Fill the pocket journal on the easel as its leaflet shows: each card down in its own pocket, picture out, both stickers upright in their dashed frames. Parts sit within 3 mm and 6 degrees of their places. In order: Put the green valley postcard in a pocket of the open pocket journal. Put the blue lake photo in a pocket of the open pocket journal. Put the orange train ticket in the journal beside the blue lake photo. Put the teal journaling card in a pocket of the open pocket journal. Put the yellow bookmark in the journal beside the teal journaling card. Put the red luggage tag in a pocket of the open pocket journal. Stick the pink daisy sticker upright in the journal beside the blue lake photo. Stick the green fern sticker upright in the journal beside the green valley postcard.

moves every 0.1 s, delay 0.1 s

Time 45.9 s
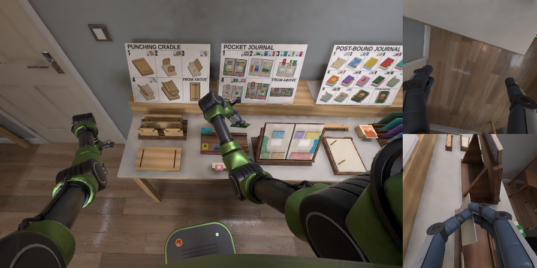C559 R551687386573564477497469405000t500495645i512506646m488507646e540646300 L380716347500600500519500402126t500575645i512426647m488426647e416632292

R501517505489500498500
R500519504490500498500
R500520503491499498500
R500519501492499499500
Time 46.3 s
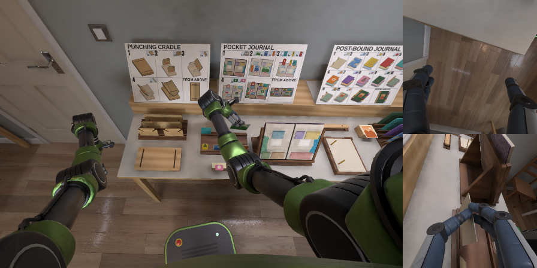C559 R551692388575559470496459409000t500495645i512506646m488507646e537641308 L380716346500600500519500402126t500575645i512426647m488426647e416632292

R500516500494499499500
R500512500496499500500
R500507499
hold
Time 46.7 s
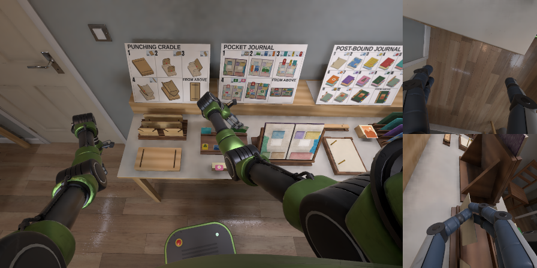C559 R551697388576556467497453412000t500495645i512506646m488507646e536638311 L380716346500600500519500402126t500575645i512426647m488426647e416632292

hold
R501499499500500500500
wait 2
R501501499
R501502499
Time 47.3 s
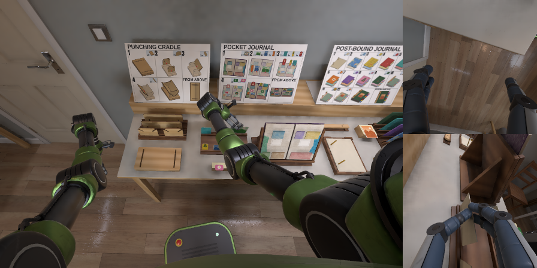C559 R551697388576556467497452412000t500495645i512506646m488507646e536638311 L380716346500600500519500402126t500575645i512426647m488426647e416632292

R501503499
R500503499t500503499i500496498m500496499
R500503499
hold
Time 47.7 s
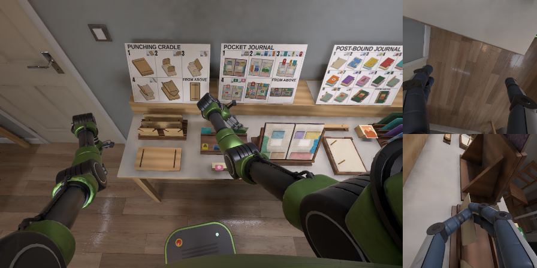C559 R550699388576556467497452412000t500495645i512505646m488507646e536638312 L380716346500600500519500402126t500575645i512426647m488426647e416632292

R501501499
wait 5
R502500499
hold
hold
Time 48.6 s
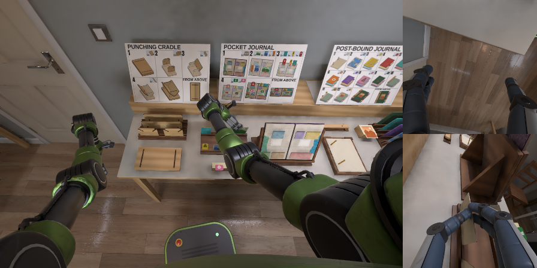C559 R551699388576556467497452412000t500495645i512505646m488507646e536637312 L380716346500600500519500402126t500575645i512426647m488426647e416632292

R502501498
R502502498
R501503498t500505498i500495498m500495498
R501503498
R501503499t500503499i500496499m500496498
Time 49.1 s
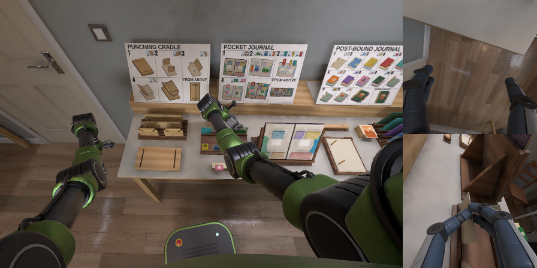C559 R551700388576556467497452412000t500495645i512505646m488506646e536637312 L380716346500600500519500402126t500575645i512426647m488426647e416632292

R501503499
Rt500504499i500495498m500495498
Rt500505498m500494497
Ri500493497m500493497
